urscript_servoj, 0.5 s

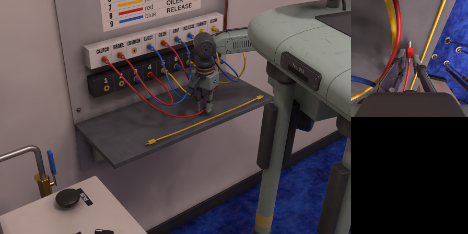R joints 48 101 -89 123 97 -88 135, 629 79 835, 4 -7 -100, -87 -50 0, 14. Torso joints 617. Base. Camera -605 657 1637, 80 -30 -53, -35 -94 -1
servoj([0.8436, 1.7680, -1.5523, 2.1435, 1.6885, -1.5342, 2.3477])
rq_move(225)
set_torso([0.617])
set_base([0.000, 0.000, 0.0000])

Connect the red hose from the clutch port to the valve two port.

servoj([0.8744, 1.7552, -1.5181, 2.2016, 1.6703, -1.5399, 1.9931])
rq_move(255)
set_torso([0.619])
set_base([0.000, 0.000, -0.0001])
